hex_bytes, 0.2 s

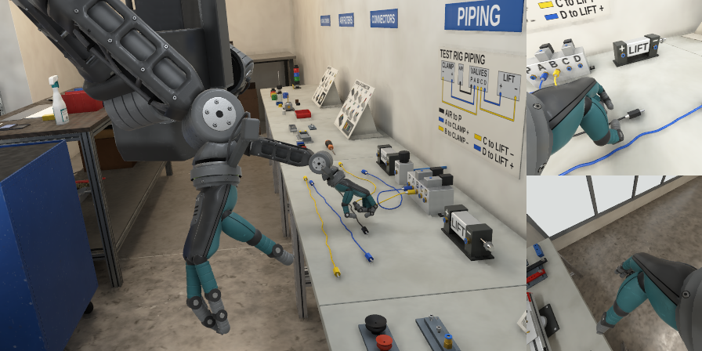R -39 315 514, 55 82 -13, -72 40 -57, 96, tips 15 -12 123, 21 106 124, 4 106 125, -13 107 122. L 256 620 1376, 1 91 -42, -100 -1 -4, 13, tips 17 -28 107, 17 -67 108, 6 -44 74, -10 -41 66. Base. Camera 1447, -3 31 95, 100 9 0

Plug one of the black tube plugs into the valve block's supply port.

8008008008008008000008008008008008008008008008008008008008E27E28B28288157D6DD4800800800800800800800800800800800800800800800
